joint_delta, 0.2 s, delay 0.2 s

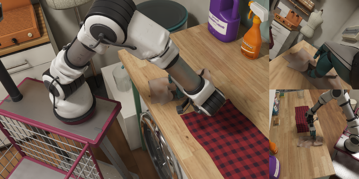R joints 102 37 20 111 37 84 -148, 432 -468 945, 35 35 -87, 62 61 50, 29, tips 15 16 124, 15 78 125, 6 43 74, -10 41 66. Camera -238 -686 1668, 61 35 -71, 40 -91 -11

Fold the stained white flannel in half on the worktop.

R490490509531516474494501t500500500i500500500m500500500r500500500
